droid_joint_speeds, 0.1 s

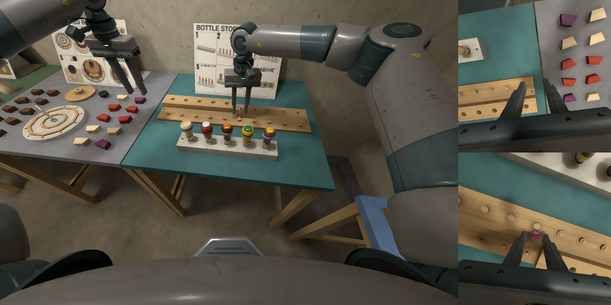R joints 99 17 -99 81 -80 85 -120, 673 -49 46, 0 0 -100, -4 100 0, 38. L joints 102 47 -86 87 -83 102 -146, 653 340 152, 0 0 -100, 13 99 0, 42. Torso joints 579. Base. Camera 130 1 469, 59 0 -80, 0 -100 0

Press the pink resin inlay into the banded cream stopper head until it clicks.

[-0.03, -0.02, -0.01, -0.02, -0.02, -0.03, -0.01, 0.70, 0.00, 0.00, 0.00, 0.00, 0.00, 0.00, 0.00, 0.67, 0.000, 0.000, 0.000, 0.00]
